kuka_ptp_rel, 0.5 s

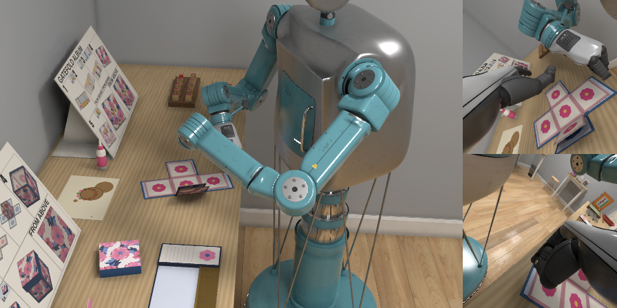R joints 14 23 -33 129 52 -88 -28, 287 -54 41, -10 5 -99, 12 99 3, 0, tips 21 44 80, 17 47 124, 6 43 75. L joints 56 21 -53 97 83 -71 -40, 431 -24 126, -3 -21 -98, 11 97 -21, 39, tips 71 -75 92, 22 -135 105, 4 -123 123. Torso joints 300. Base. Camera 857 1322 1040, -32 -78 -54, -93 36 3

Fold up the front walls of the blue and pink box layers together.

L: GRIP(0.0)
L: SET_thumb({thumb_x -12.1, thumb_y 18.6, thumb_z 9.8})
L: SET_index({index_x -7.5, index_y 63.0, index_z 29.7})
L: SET_middle({middle_x -0.1, middle_y 78.8, middle_z 10.9})
